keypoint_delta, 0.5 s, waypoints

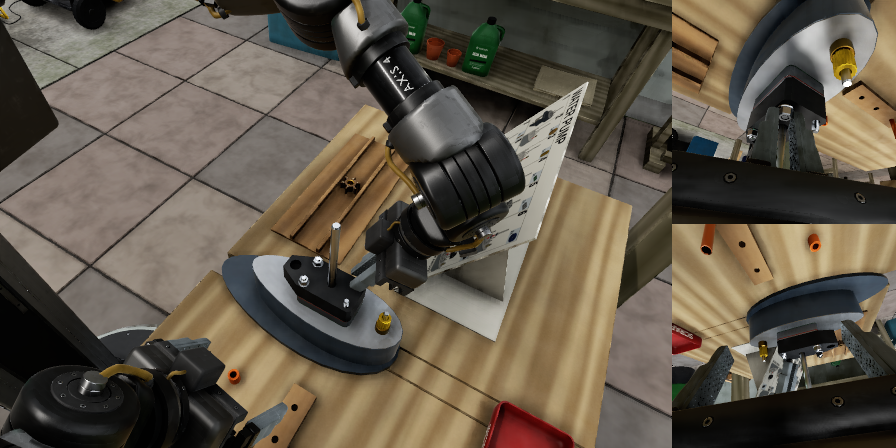R -87 477 160, 35 81 47, -80 0 60, 110. L 62 521 326, -47 88 5, -11 0 -99, 12. Base. Camera 1468, 4 77 63, 100 -5 0

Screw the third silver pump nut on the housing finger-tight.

R500500500 L493499477509500558522500529 B500500500
